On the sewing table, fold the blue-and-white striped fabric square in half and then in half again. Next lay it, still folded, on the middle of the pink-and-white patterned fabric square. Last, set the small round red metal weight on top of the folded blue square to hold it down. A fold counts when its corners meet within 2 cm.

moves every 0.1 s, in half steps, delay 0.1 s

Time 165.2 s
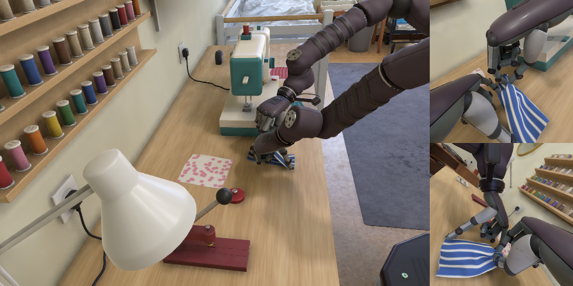C533 R527653486467592478436461434000t515536639i516550640m507537565r491536557l477535552e635563530 L531665472513596524587501451080t515522638i515390640m507465580r491467570l478469563e606555402

R506496500 L511502494505496496500
R508496504502502499500 L511502501503492497500i500499500
R507498508503504497500 L509502503503488497500i500502500
R506496513505506496500 L510502505503484497500t500497501i500509502m500500499r500500499
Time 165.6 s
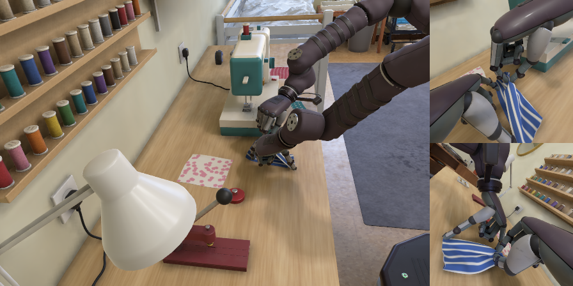C533 R528653486467592479435462434000t515536639i516550640m507537565r491536557l477535552e636562530 L532665472513595527589500454083t515523638i515385640m507465580r491467570l478469563e608554405

R507496515505506496500 L508502506505480496500t500492503i500515503m500500496r500500497l500499497
R507496515505506496500 L508502506505480496500t500489503i500518503r500500496
R507496515503506497500 L508504506503480497500t500490503i499516502m500500496r500500496l500499497
R506496511503506497500 L508506506501482497500t500495502i499509501m500500496r500500496l500499497
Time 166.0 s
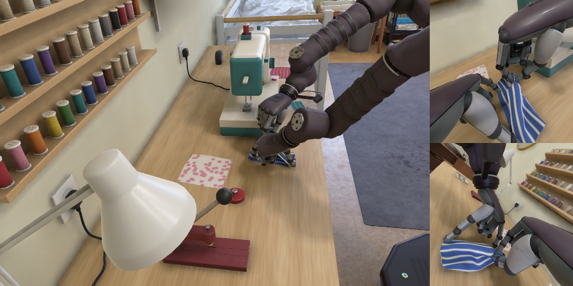C533 R529652489468593483432465436000t515536639i516550640m507537565r491536557l477535552e637559529 L532664474511594532594501465067t515514641i516399642m507465576r491467566l478468560e613552415

R505498509503506495500 L508506506499484498500t499499501i499504500m500500496r500499496l500499497
R504498507503504497500 L508506506499486498500t500501500i500501500m500500496r500499497l500499497
L508506504499490498500t500502499i499500499r500499498
Lt500502499i499499499m500499500r500500501l500500501
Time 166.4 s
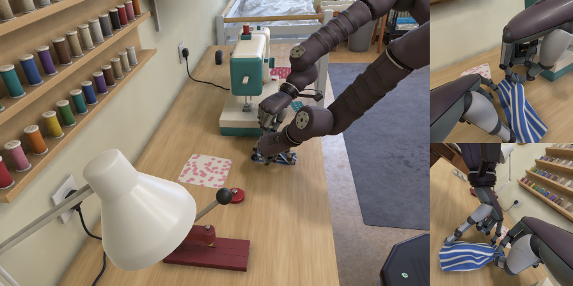C533 R530653491470594485429467437000t515536639i516550640m507537565r491536557l477535552e637557527 L533664475509594533596501473068t515515641i516399641m507465571r491466562l478466556e617551422

Lm500500503r500500502
Lm500500504r500501503l500501502
Lm500501504r500501503l500501502
Li500501500r500501503l500501502
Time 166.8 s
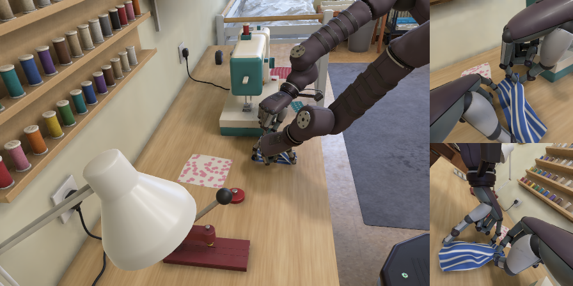C533 R530652491470594485429467437000t515536639i516550640m507537565r491536557l477535552e637557527 L533664475509594533596501474069t515516640i516399640m507465575r491467565l478467558e618552423

L504502499m500500502l500501502
L503492495m500500502r500500502
L501480491t500498500i499503500l500500501
L499466477t500493501i500508501m500500499r500500499
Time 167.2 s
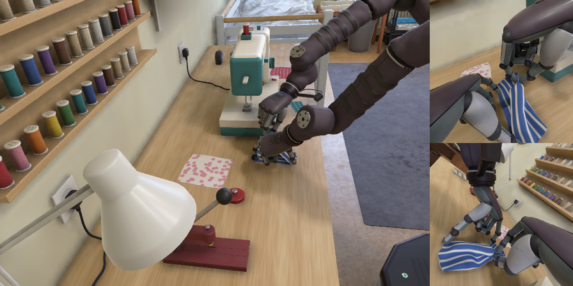C533 R530653491470594485429467437000t515536639i516550640m507537565r491536557l477535552e637557527 L533664475509594533596500474068t515515640i515400640m507465578r491467568l478468560e617551422

L497458465501502502500t500486502i500514501m500500496r500499497l500499498
R501498496500498500500 L497462457504510507500t500483502i500517500r500500496l500499497
R499496492500496500500 L499470456509522514500t500496498i500506499m500500504r500501504l500501503e489480445
R498494486499492503500 L502478453512536519500t500499498i500512500r500501505l500501504e482488437
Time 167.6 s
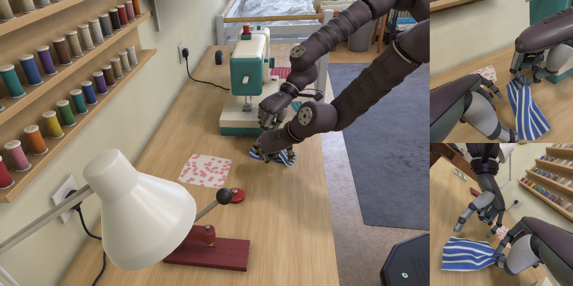C533 R530652491470594485430467437000t515536639i516550640m507537565r491536557l477535552e637557527 L533657469507594534595504469044t515499642i515417641m507465575r491468566l478468559e617546414

R496492482496490506500 L503480451514544525500t500499498i500512500e475496428
R496492482492488507500 L505482450517548526500t500491499e469502424
R496492482492490509500 L504482455517548528500t500490500i500506500e467510424
R497492484494492506500 L506486458517548528500t500490500i500505500e465520431
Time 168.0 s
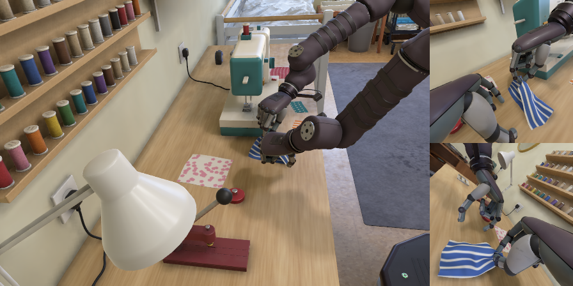C533 R529651488468592479435463434000t515536639i516550640m507537565r491536557l477535552e637560530 L533654461503591541581522445033t515494639i515428641m507465580r491468570l478468562e613545402

R498492488496492506500 L505490463517548528500t500493500i500505500e466528440
R499494492 L507492468519550527500t500493500e465536450
R501496497497498503500 L506494473519550526500t500503500i500503499
L505498477517550526500t500497500i500509498m500500498r500500498l500500498
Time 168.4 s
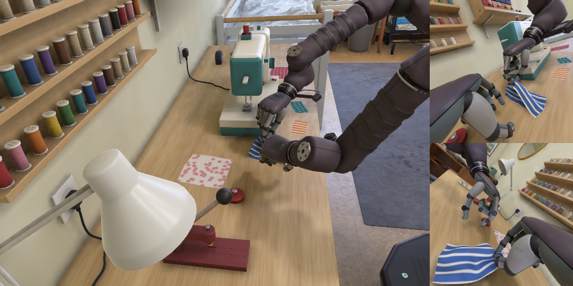C533 R528650486466591476438460432000t515536639i516550640m507537565r491536557l477535552e637562531 L533652456501587549557540428022t515487640i515434641m507465580r491468570l478468562e608549393

L507502481517550526500t500499500i500499500m500500501r500500501l501500500
L508506485517550528500t500497500i500497501m500500501r500500501l500500501
L507508489519548527500t500497500r500500501l500500501
L507512496519548527500
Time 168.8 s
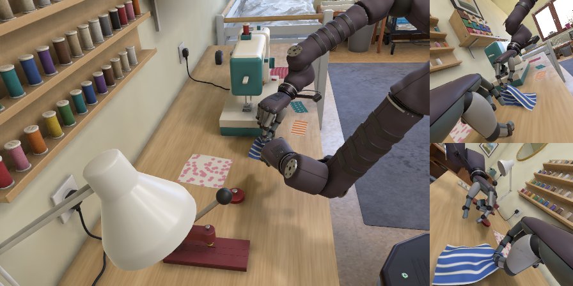C533 R528650486466591476438459433000t515536639i516550640m507537565r491536557l477535552e637563532 L534653453502582557526554420021t515485640i515433641m507465580r491468570l478468563e602558388

L506514500517548526500
L508514504514542523500
L507514508512534519500
L507512510
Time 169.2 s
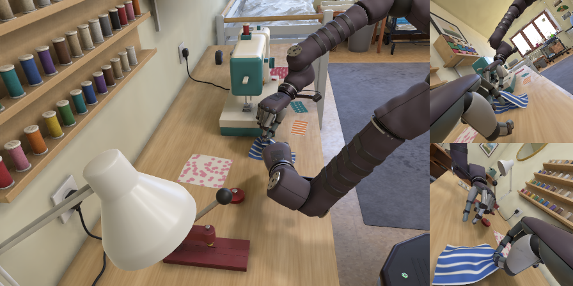C533 R528650486466591476438459433000t515536639i516550640m507537565r491536557l477535552e637563532 L535655454506578563496563422019t516483640i515433641m507465580r491468570l478468562e597570388

L507510508504510505500
L504506505
hold
hold
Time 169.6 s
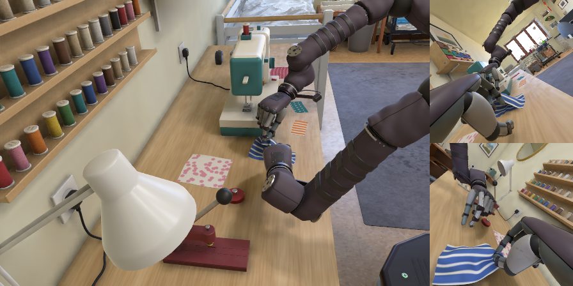C533 R528650486466591476438459433000t515536639i516550640m507537565r491536557l477535552e637563532 L536657456507577564491564424019t516483640i515433641m507465580r491468570l478468562e596573388

L502498499
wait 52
R501498496500498500500 L500498500504506505500
R499496492499496503500 L501500502506514511500
R496494487495492504500 L499502503508526518500
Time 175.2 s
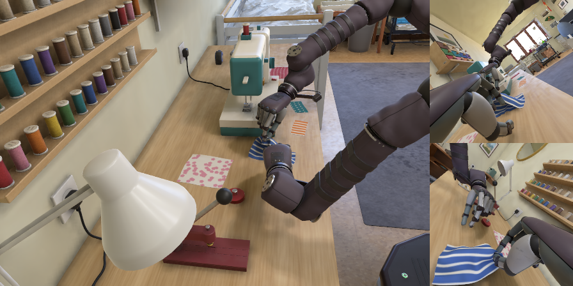C533 R528650486466591476439459432000t515536639i516550640m507537565r491536557l477535552e637563532 L535657456507576564489565425019t516483640i515433641m507465580r491468570l478468562e596574388

R495492483492490507500 L497504503509532522500
R492490482492488507500 L495504504510534524500
R494490481492488507500 L495504504512534524500
R495490483492490507500 L497502503511528520500
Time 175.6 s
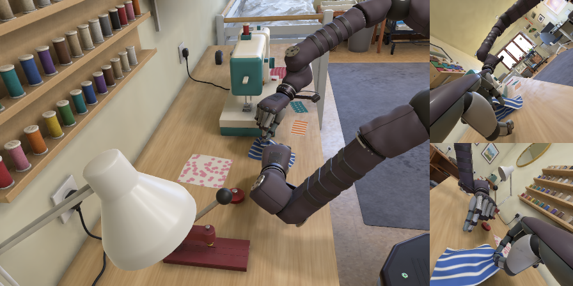C533 R527649483465589470444454431000t515536639i516550640m507537565r491536557l477535552e636567533 L535658457509574567467566432019t516483640i515433641m507465580r491468570l478468562e593585390

R498492488493494504500 L499500503507522517500
L501500502506514511500
R501496497499498503500
L502500499501502502500
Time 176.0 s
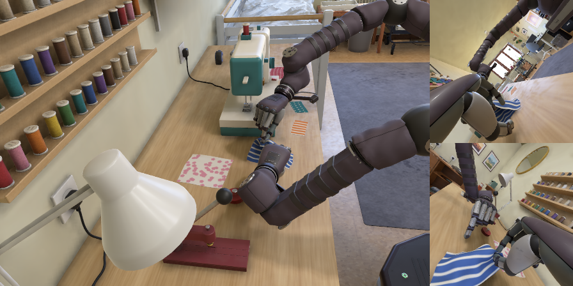C533 R526648481464587465448450430000t515536639i516550640m507537565r491536557l477535552e635569534 L534658457511572569453565440019t516483640i515433641m507465580r491468570l478468562e593592391

hold
hold
hold
hold
hold
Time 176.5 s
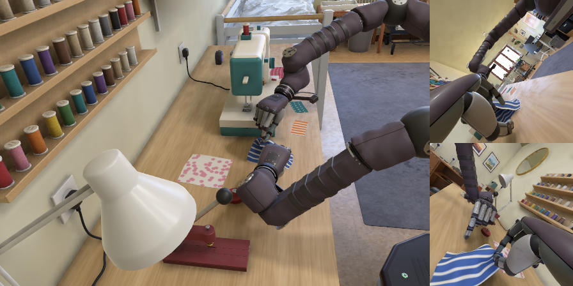C533 R526648481463586465449450430000t515536639i516550640m507537565r491536557l477535552e635569534 L534658458511572569452564440019t516483640i515433641m507465580r491468570l478468562e593592391

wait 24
L504498501
L509498514
L516498531
L521500546
L523500552
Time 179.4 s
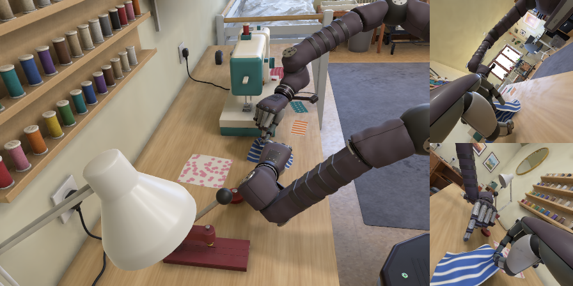C533 R526648481463586465449450430000t515536639i516550640m507537565r491536557l477535552e635569534 L536658462511572569452565440019t516483640i515433641m507465580r491468570l478468562e593590393

L522502550
L518504543
L515504533
L510504524
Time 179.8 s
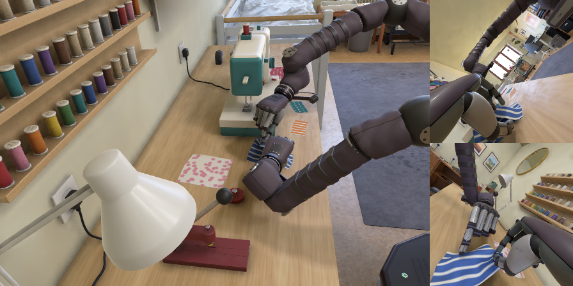C533 R526648481463586465449450430000t515536639i516550640m507537565r491536557l477535552e635569534 L539659470511572569452564440019t516483640i515433641m507465580r491468570l478468562e594589397

L506502513
hold
hold
hold
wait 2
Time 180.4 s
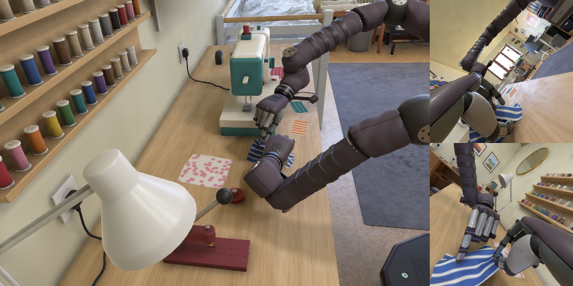C533 R526648481463586465449450430000t515536639i516550640m507537565r491536557l477535552e635569534 L539660472511572569452564440019t516483640i515433641m507465580r491468570l478468562e594589397

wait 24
L504498505
L507498510
L509496514
L508494512
L506490506
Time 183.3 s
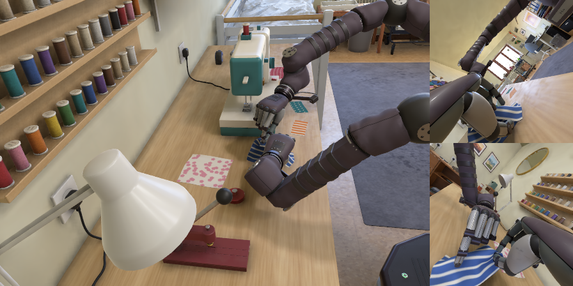C533 R526648481463586465449450430000t515536639i516550640m507537565r491536557l477535552e635569534 L540659474511572569452564440019t516483640i515433641m507465580r491468570l478468562e594588398

L506488500t500495500i500505500
L503490495
L503496495t500495500i500506500
L500500494t500495500i500506500
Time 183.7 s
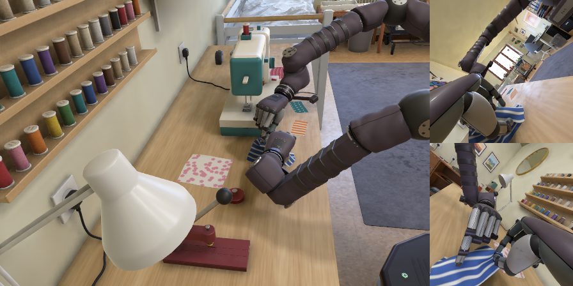C533 R526648481463586465449450430000t515536639i516550640m507537565r491536557l477535552e635569534 L540658474511572569452564440012t516479640i515438641m507465580r491468570l478468562e594587398

L500502494t499496500i499505500
L498502494t499496500i499506500
L498504494t500495500i500506500
L498504494t500495500i500506500
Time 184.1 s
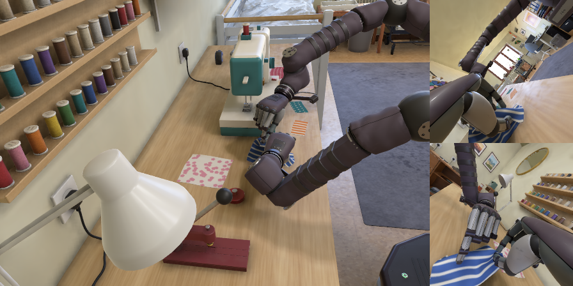C533 R526648481463586465449450430000t515536639i516550640m507537565r491536557l477535552e635569534 L540659473511572569452564440004t515474640i515445641m507465580r491468570l478468562e594588398

L498502494t500495500i500507500
L499502496t500495500i500506500
L501502496t500495500i501507500
Lt500495500i501507500
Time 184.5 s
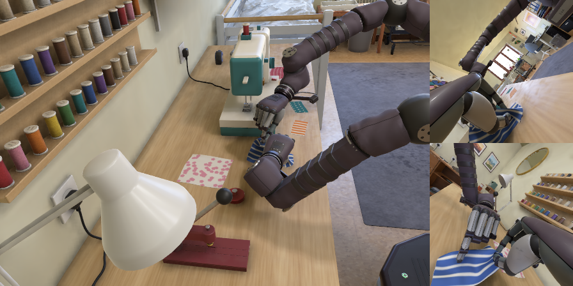C533 R526648481463586465449450430000t515536639i516550640m507537565r491536557l477535552e635569534 L539660472511572569452564440000t515468640i515453642m507465580r491468570l478468562e594589398

L501498497t500494499
Lt500493499
Lt500494498i501507497
Lt501490497i502511495m500500497r500500498l500500498
Lt501487496i502515493m500500496r500500496l500500497
Lm500500496
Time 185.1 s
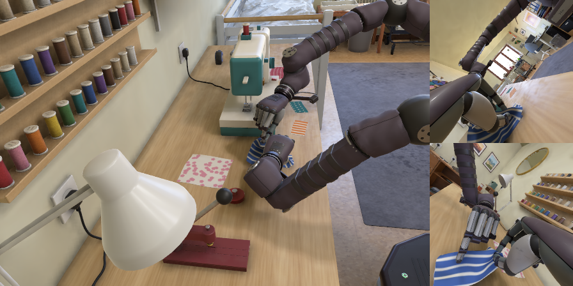C533 R526648481463586465449450430000t515536639i516550640m507537565r491536557l477535552e635569534 L539660472511572569452564440000t515468641i515454643m507465579r491468569l478468561e594589398

Lm500500496r500500496l500499497
Lm500500496r500499496l500499497
Lm500500496l500499497
Lm500500496r500499497l500499497
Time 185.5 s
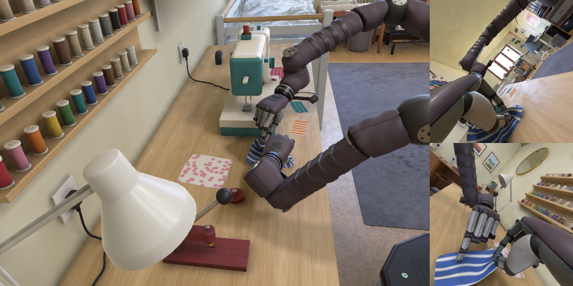C533 R526648481463586465449450430000t515536639i516550640m507537565r491536557l477535552e635569534 L539660472511572569452564440000t515468641i515454642m507464574r491467564l478467557e594589398

Lm500500496r500499497l500499497
Lm500500496r500499497l500499497
Lm500499496r500499497
Lr500499498l499499498
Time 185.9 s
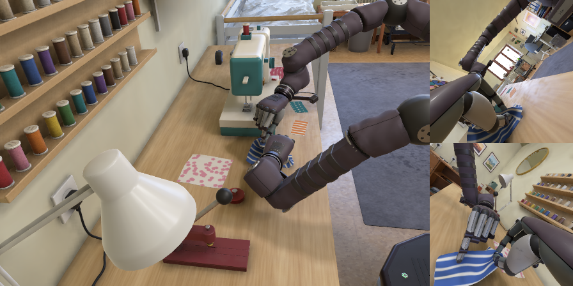C533 R526648481463586465449450430000t515536639i516550640m507537565r491536557l477535552e635569534 L539660472511572569452564440000t515468641i515454642m507464569r491466560l478466554e594589398

Lm500499497r500498498l499499499
Ll499499499
hold
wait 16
R498498501 L504490501
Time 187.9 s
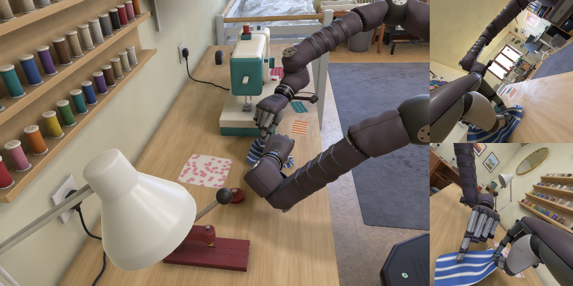C533 R526648481463586465449450430000t515536639i516550640m507537565r491536557l477535552e635569534 L539660472511572569452564440000t515468641i515454642m507463566r491464558l477465552e594589398

R497498503 L507482502499500498500
R496498508501498497500 L513468506494496494500
R497496511503496497500 L520458510486490490500
R500494513505496496500 L525450513483488487500
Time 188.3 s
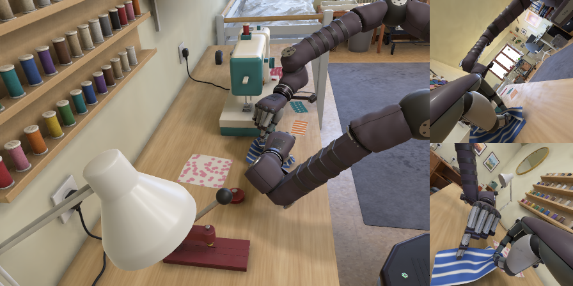C533 R525648482465587465449451429000t515536639i516550640m507537565r491536557l477535552e635570533 L541656473512574567456564437000t515468641i515454642m507463566r491464558l477465552e595583398

R504492511506496498500 L530450514481486485500
R511492507505494496500 L528456510480486483500
R516490503505494496500 L528460508482488483500t501486496
R519490500505494496500 L528470502484490482500
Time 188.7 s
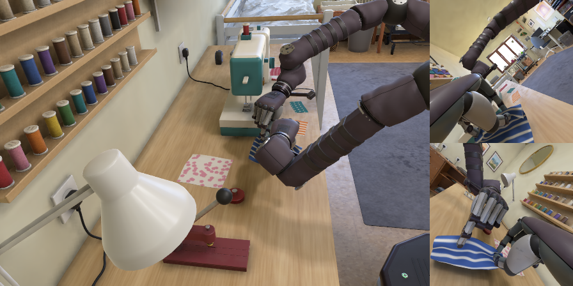C533 R526647484468589467450454426000t515536639i516550640m507537565r491536557l477535552e635568532 L546648475514580559467560427000t515468641i515454642m507463566r491464558l477465552e599569400

R520492496506494498500 L527478498487492485500
R519496494505496496500 L524486496493496490500
R517496495 L519492494
R513498496 L513498496
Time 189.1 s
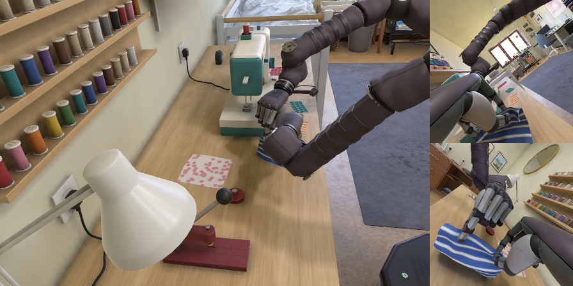C533 R530646483470590469452457424000t515536639i516550640m507537565r491536557l477535552e636565531 L550646475518582555474558422000t514468641i515454642m507463566r491464558l477465552e601563400

R509502495502500499500 L510502497
R503502497
hold
hold
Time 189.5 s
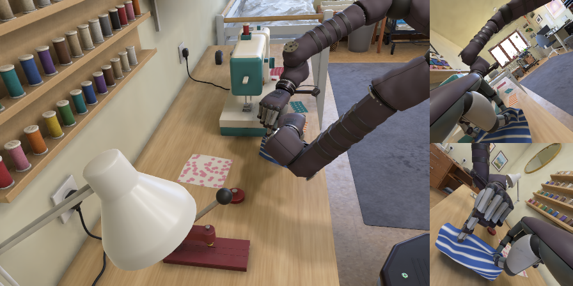C533 R530647483470590469451458423000t515536639i516550640m507537565r491536557l477535552e636564531 L551646474518582555474558422000t514468641i515454642m507463566r491464558l477465552e602563400

hold
hold
hold
hold
hold
hold
R502498499
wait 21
R507488496 L506486494500504500500
R512476490 L510472486500506500500
R504466480 L503462478500506500500
R493464471 L494460468
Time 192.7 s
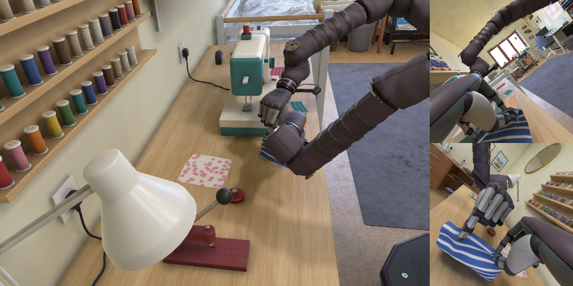C533 R531644482470590469451458423000t515536639i516550640m507537565r491536557l477535552e637562531 L552643473520582554472558423000t515468641i515454642m507463566r491464558l477465552e602560399

R480470456 L480466456
R473476448 L472472446
R470484438 L470482440
R472492438 L472490438
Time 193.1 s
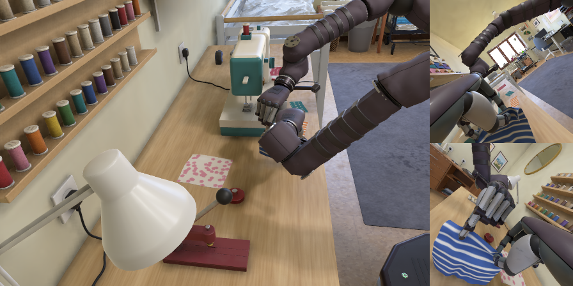C533 R527640473471590469451458423000t515536639i516550640m507537565r491536557l477535552e634560526 L547638464520582554472558423000t515468641i515454642m507463566r491464558l477465552e602560395

R475496441 L477496440
R481500447 L481500447
R485502461 L488504462
R493506477 L492506475
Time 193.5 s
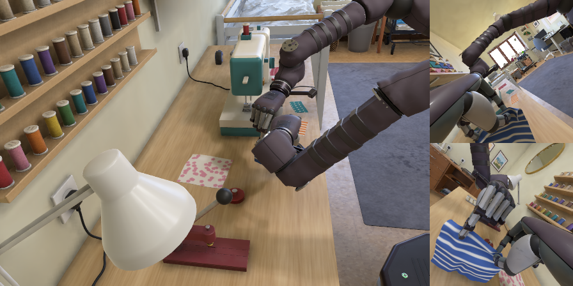C533 R523640464471591469451458423000t515536639i516550640m507537565r491536557l477535552e629561520 L543638455520582554472558423000t515468641i515454642m507463566r491464558l477465552e600562391

R500508494 L499510492
R505512509 L504512507
R511514520 L511514522
R514516529 L514514531
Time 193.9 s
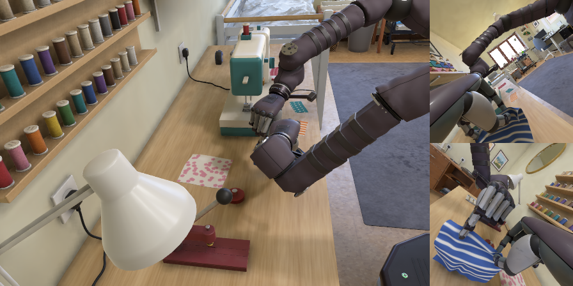C533 R523642464470590469451458423000t515536639i516550640m507537565r491536557l477535552e629563521 L543640455520582554472558423000t515468641i515454642m507463566r491464558l477465552e600564391

R517516534 L518516536
R519516538 L519518538
R519520538 L519520538
R516522537 L518522536
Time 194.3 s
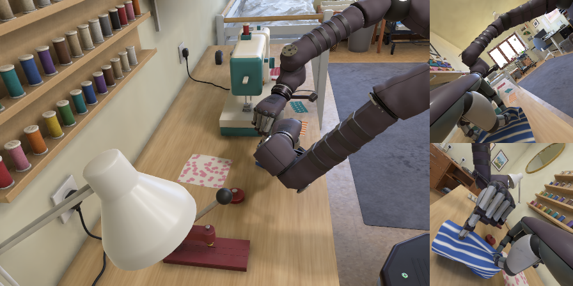C533 R526645471470590469451458423000t515536639i516550640m507537565r491536557l477535552e631564525 L546643462520582554472558423000t515468641i515454642m507463566r491464558l477465552e600564394

R515524533 L517522532
R513522527 L513522527
R510514518 L510516518
hold
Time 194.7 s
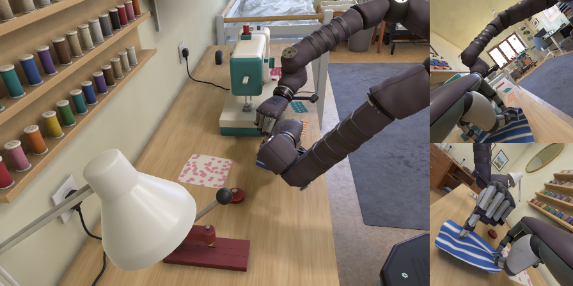C533 R528649476470590469451458423000t515536639i516550640m507537565r491536557l477535552e633566529 L548647467520582554472558423000t515468641i515454642m507463566r491464558l477465552e600566397

hold
hold
hold
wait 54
R501500508500516500500 L489500499501516502500
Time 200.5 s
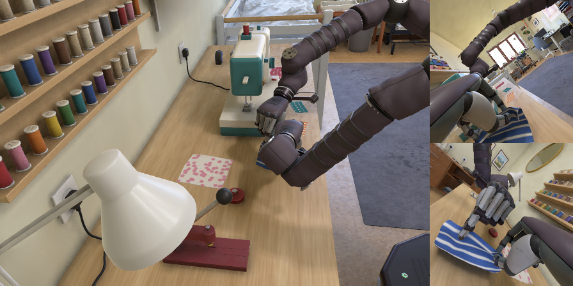C533 R528650476470590469451458423000t515536639i516550640m507537565r491536557l477535552e633566529 L548648467520582554472558423000t515468641i515454642m507463566r491464558l477465552e600566397

R500502519500530500500 L479504500501532502500
R500506527500540500500 L475512502500540500500
R505514528500530500500 L490520507499530498500
R512520524 L506524513
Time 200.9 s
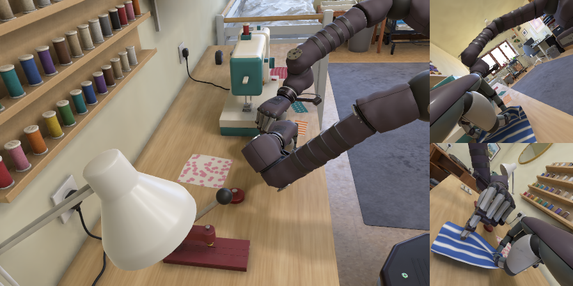C533 R527651481465590475438458434000t515536639i516550640m507537565r491536557l477535552e636564531 L545650468530582549458558430000t515468641i515454642m507463566r491464558l477465552e595582400

R511518515 L512518511
hold
hold
hold
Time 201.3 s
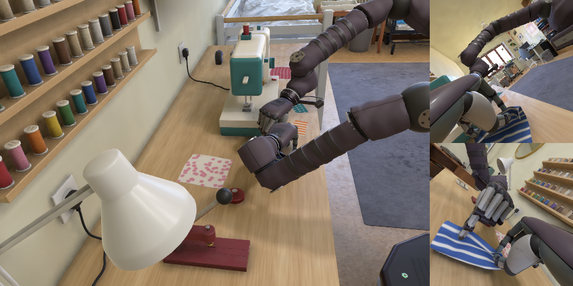C533 R529653483465590476436458435000t515536639i516550640m507537565r491536557l477535552e637565533 L546652469531582549456558431000t515468641i515454642m507463566r491464558l477465552e595584402

hold
L502498499
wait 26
R504506511501508502500 L497506505501508502500
R507514523501516502500 L495512512501516502500
R514524529500516500500 L502524520500516500500
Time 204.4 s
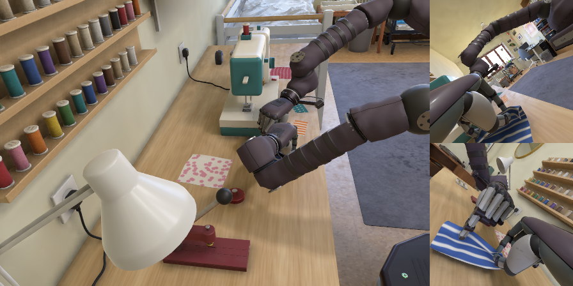C533 R529654485463590478434458438000t515536639i516550640m507537565r491536557l477535552e638565534 L545653470532582547453557433000t515468641i515454642m507463566r491464558l477465552e595590403

R520528529 L513528521
R521530527 L519530519
R520528523 L518528517
R515518514 L514520510
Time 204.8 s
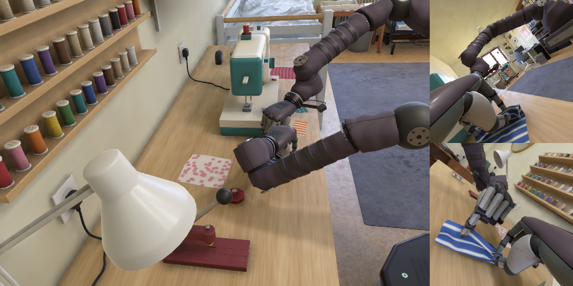C533 R532660490463590479432458440000t515536639i516550640m507537565r491536557l477535552e640569539 L548658474535582546451558434000t515468641i515454642m507463566r491464558l477465552e595597405

R508508506
hold
hold
hold
hold
